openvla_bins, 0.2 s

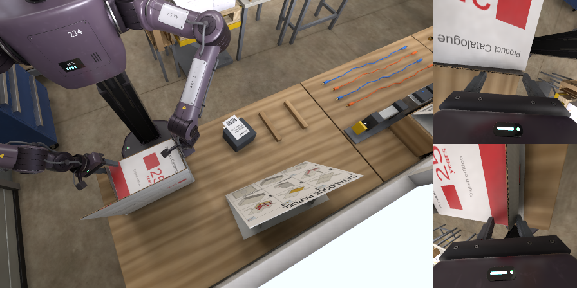R -456 102 861, 35 20 91, -82 54 19, 48. L -164 13 888, -31 18 93, -50 -86 0, 81. Base. Camera 908, 1 -41 -91

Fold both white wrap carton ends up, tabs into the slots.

128 128 128 128 128 128 111 128 128 131 128 128 128 187 128 128 128
